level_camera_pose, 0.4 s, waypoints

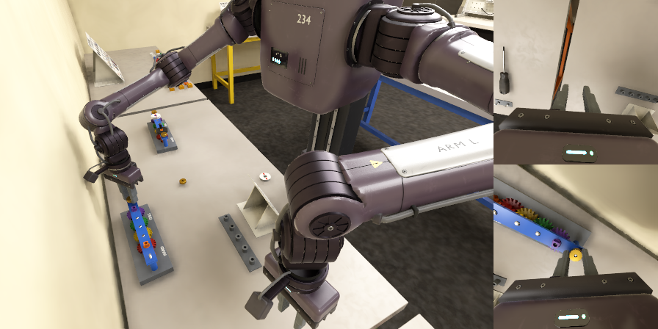R -367 611 639, -1 100 0, -90 0 44, 24. L 79 488 226, 0 100 0, -60 0 80, 28. Base. Camera 699, 0 60 80, 100 0 0
R408653410499600500410500544024 L520622307500600500440500580028 B500500500

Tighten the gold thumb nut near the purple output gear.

R408653410499600500454500589020 L520622307499600500439500580028
